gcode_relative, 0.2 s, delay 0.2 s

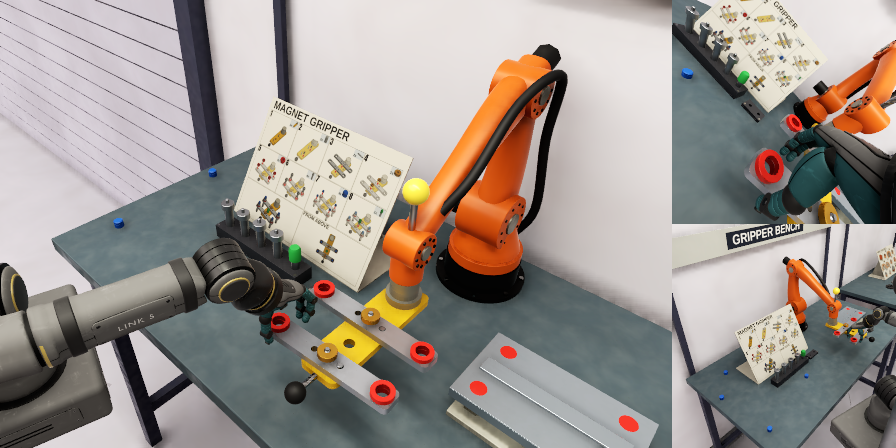R 449 -217 157, -1 -1 -100, 96 28 -1, 56, tips 13 5 104, 17 73 105, 4 74 105. Base. Camera 214 -746 782, 42 69 -60, 86 -51 1

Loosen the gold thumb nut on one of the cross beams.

G91 G1 X0.6 Y-0.3 Z-0.2 A0.0 B0.0 C0.0 S55.6
